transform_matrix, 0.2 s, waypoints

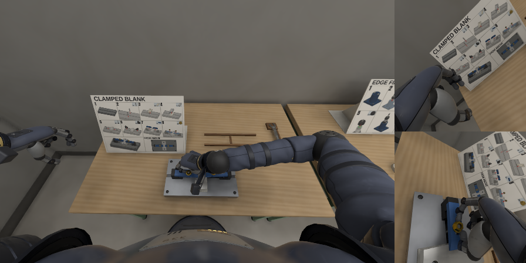R 351 32 80, -1 2 -100, 55 83 1, 2, tips 8 34 107, 28 60 108, 7 44 71, -10 41 64, -22 40 58. L 351 429 272, 0 0 -100, -98 18 0, 49, tips 15 -15 124, 24 -78 125, 6 -79 125, -10 -40 66, -21 -39 60. Base. Camera 124 -1 680, 59 -1 -80, -1 -100 0
right matrix: -0.834 0.552 -0.009 0.351 0.551 0.834 0.024 0.032 0.020 0.015 -1.000 0.080; gripper: 0.002; thumb: 0.008 0.034 0.107; index: 0.028 0.060 0.108; middle: 0.007 0.044 0.071; ring: -0.010 0.041 0.064; little: -0.022 0.040 0.058
left matrix: -0.176 -0.984 0.002 0.351 -0.984 0.176 -0.003 0.429 0.003 -0.003 -1.000 0.272; gripper: 0.049; thumb: 0.015 -0.015 0.124; index: 0.024 -0.078 0.125; middle: 0.006 -0.079 0.125; ring: -0.010 -0.040 0.066; little: -0.021 -0.039 0.060
base: 0.000 0.000 0.000

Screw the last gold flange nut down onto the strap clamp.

right matrix: -0.834 0.552 -0.009 0.351 0.551 0.834 0.023 0.031 0.021 0.015 -1.000 0.080; gripper: 0.000; thumb: 0.014 0.036 0.105; index: 0.023 0.057 0.106; middle: 0.007 0.044 0.070; ring: -0.010 0.041 0.063
left matrix: -0.179 -0.984 0.001 0.351 -0.984 0.179 -0.004 0.430 0.004 -0.002 -1.000 0.272; index: 0.023 -0.078 0.125; middle: 0.006 -0.078 0.125; ring: -0.010 -0.041 0.066
